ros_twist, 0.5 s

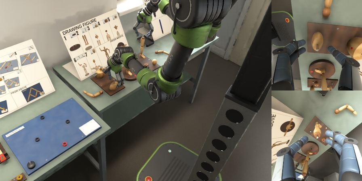R 581 -317 175, -1 1 -100, -82 -57 0, 45, tips 0 -32 145, 12 31 147, -12 31 147. L 520 30 60, -1 0 -100, 98 -18 -1, 58, tips 0 38 145, 12 -37 147, -12 -37 147. Base. Camera -132 820 990, 39 -60 -70, -81 -59 6

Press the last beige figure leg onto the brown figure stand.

right_twist: {linear: {x: -0.001, y: -0.001, z: -0.002}, angular: {x: 0.00, y: 0.00, z: 0.00}}
right_gripper: {position: 0.045}
right_thumb: {thumb_x: 0.000, thumb_y: 0.000, thumb_z: 0.000}
right_index: {index_x: 0.000, index_y: 0.000, index_z: 0.000}
right_middle: {middle_x: 0.000, middle_y: 0.000, middle_z: 0.000}
left_twist: {linear: {x: 0.000, y: 0.000, z: 0.000}, angular: {x: 0.00, y: 0.00, z: 0.00}}
left_gripper: {position: 0.059}
left_thumb: {thumb_x: 0.000, thumb_y: 0.000, thumb_z: 0.000}
left_index: {index_x: 0.000, index_y: 0.000, index_z: 0.000}
left_middle: {middle_x: 0.000, middle_y: 0.000, middle_z: 0.000}
cmd_vel: {linear: {x: 0.000, y: 0.000}, angular: {z: 0.000}}
